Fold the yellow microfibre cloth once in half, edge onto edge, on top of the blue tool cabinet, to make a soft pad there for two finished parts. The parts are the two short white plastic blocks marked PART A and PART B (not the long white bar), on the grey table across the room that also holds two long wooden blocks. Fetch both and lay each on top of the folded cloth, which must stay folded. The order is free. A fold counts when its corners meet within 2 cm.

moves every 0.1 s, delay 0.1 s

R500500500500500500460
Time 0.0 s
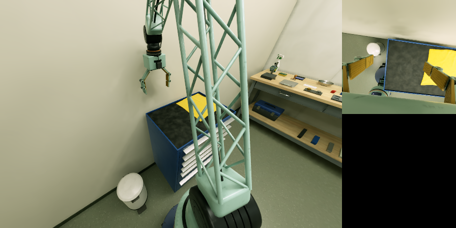C540 R474599444500600500582500558176e508457346

R506502499500498500460
R516504497500495500460
R529507494500491500460
R540509492500488500460
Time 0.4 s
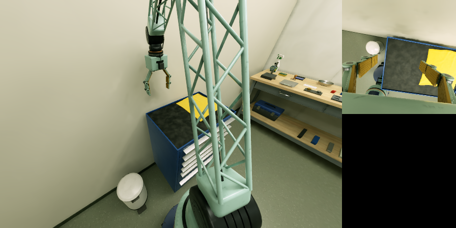C540 R481601442500600500577500564139e511456345

R547512491500486500460
R550513491500485500460
R551512490500484499460
R552512490500484499500
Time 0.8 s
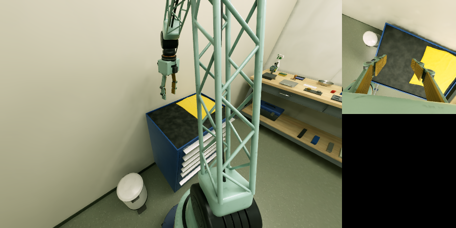C540 R501606438499600500561501580081e520454342

R552513490500485498500
R551513491500485498500
R550513491500484498500
R552513490500484498500
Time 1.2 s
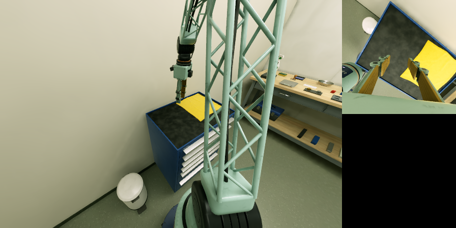C540 R524612434498600500540500592070e530453342

R551514490500485498500
R550516490500485498500
R549519492500487498500
R547522491500490498500
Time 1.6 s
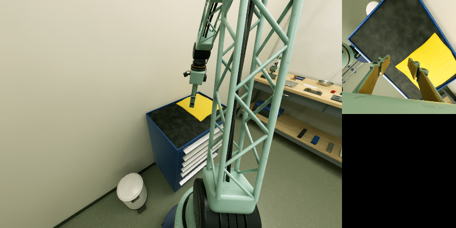C540 R545619429498600500519500598070e540454343

R543527492500494497500
R536533493
R524533496
R513528498
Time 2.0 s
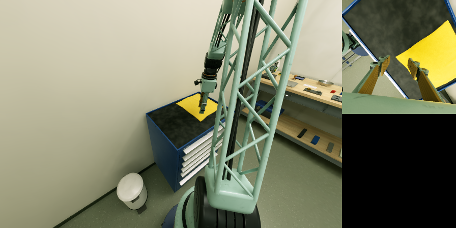C540 R560632426498600500513500599070e548458350

R504517499
R500507500
hold
hold
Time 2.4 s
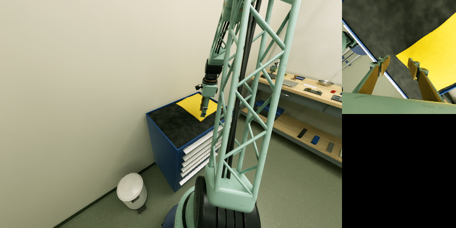C540 R562636426500600500513500599070e548460353

R500502501500500500460
R500507499
R500514498
R499523497
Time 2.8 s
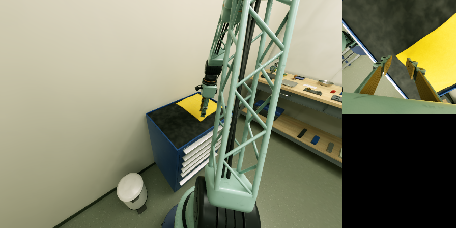C540 R562639426500600500513500599043e549461355

R499529496
R500530496
R500526498
R500520499
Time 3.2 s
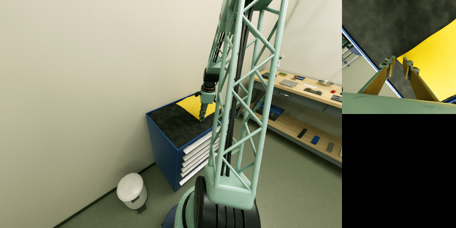C540 R561652424500600500513500599030e550467363

R500513499
R500506499
hold
hold
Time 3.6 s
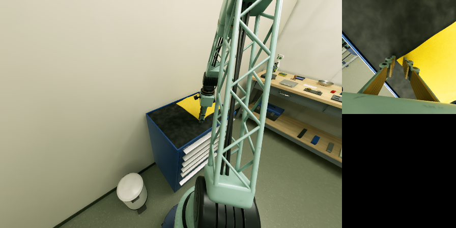C540 R561655424500600500513500599030e551468365

hold
R500502499499500500470
hold
R500501500
hold
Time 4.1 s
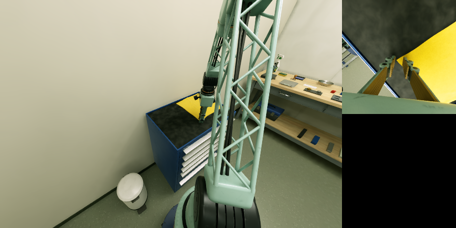C540 R561655424500600500513500599018e551468365

hold
R500501500500500500500
hold
hold
R500501500
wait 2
R500501500
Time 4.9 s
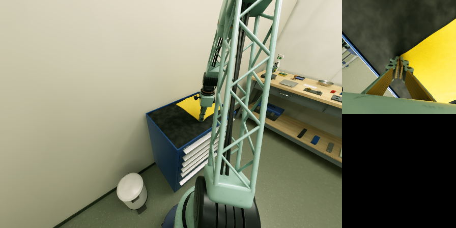C540 R561655424500600500513500599002e551468366

R500502500
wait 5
R502495507500502500500
R504487515500504500500
R507478525500506500500
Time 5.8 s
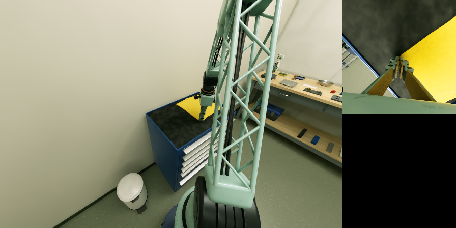C540 R562653427500600500516500599001e551468365

R509472532500508500500
R511469535500509500500
R512470537500510500500
R512474536500511500500
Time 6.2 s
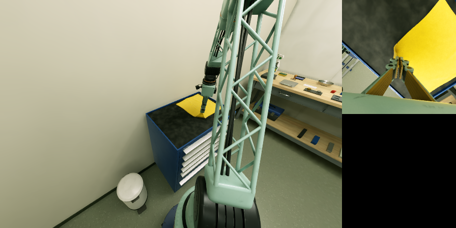C540 R567640441500600499529501596001e552468364

R513478537500513500500
R514483535500515501500
R515486534500517502500
R516488533500518502500
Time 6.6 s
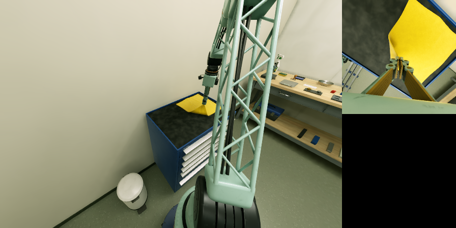C540 R573631456498600498549503587001e555472369

R518490533499519502500
R519492531499519502500
R521495529500518502500
R520497525501518502500
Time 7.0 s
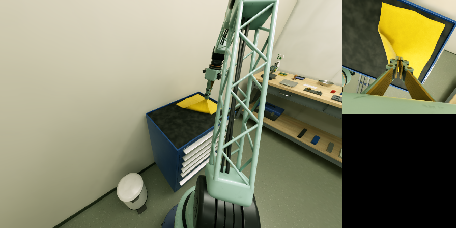C540 R581627469494600496571507571001e561479377

R521498523502518503500
R521500520502518503500
R522500518502518503500
R524500516502518503500
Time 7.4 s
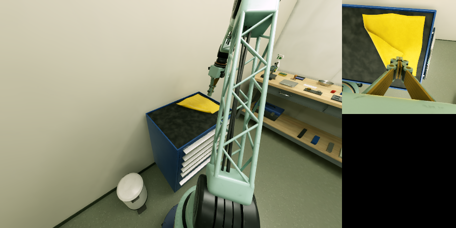C540 R590627478489599499587510549000e568484381

R524502514502518503500
R516501508502511502500
hold
R500500500
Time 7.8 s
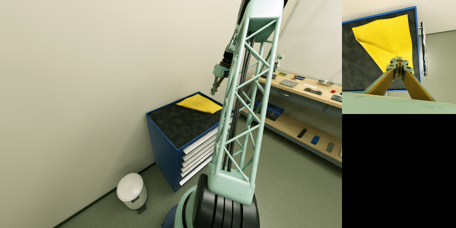C540 R596627482485599503593513534000e574487382

hold
R500500500500500500534
R498502499500497499500
R496506499500494498500
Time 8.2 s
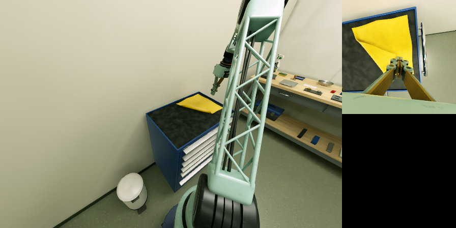C540 R596627482486599503593512536010e573487382

R492511498500490497500
R490513498500486496500
R489514497500484495500
R490515497500484494500
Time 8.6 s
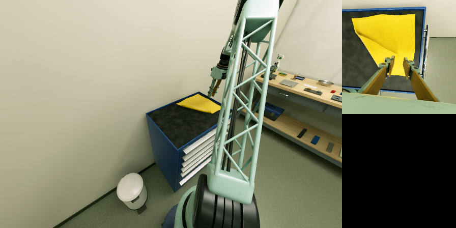C540 R592633481491600501584508553034e569488384

R490515497501485494500
R489514497501485495500
R491512497500487496500
R493510498500489496500
